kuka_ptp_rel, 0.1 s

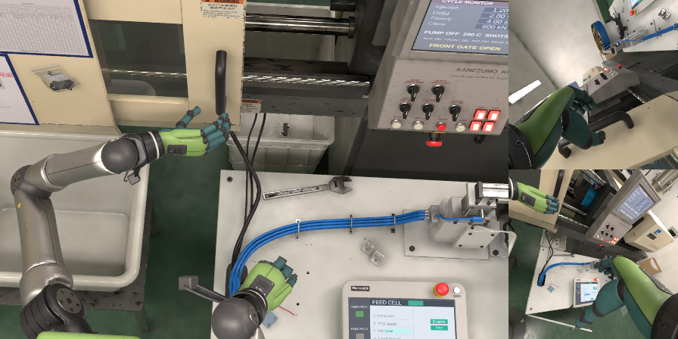R joints 142 24 -82 91 112 -90 50, 391 0 1451, 0 0 -100, 90 43 0, 96, tips 15 -12 123, 21 106 124, 4 106 125, -13 107 122, -28 104 102. L joints 36 68 5 124 58 -64 -54, 535 404 1325, 85 48 -22, -50 87 -1, 50, tips 15 -14 124, 21 -80 125, 4 -79 125, -12 -80 122, -28 -82 109. Camera 133 -296 2916, 24 32 -92, 84 -54 4

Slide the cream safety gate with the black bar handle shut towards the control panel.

L: PTP_REL {A1 0.01, A2 -0.02, A3 -0.03, A4 -0.05, A5 -0.01, A6 0.02, A7 -0.03}
L: GRIP(50.0)
